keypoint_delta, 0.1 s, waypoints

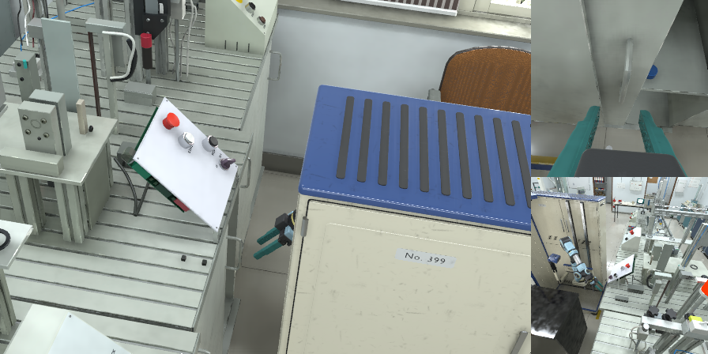R 77 1338 1293, -63 77 10, 16 0 99, 45. Camera 2044, 4 64 76, 100 -7 0

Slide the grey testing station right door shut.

R490510505501500505499500496
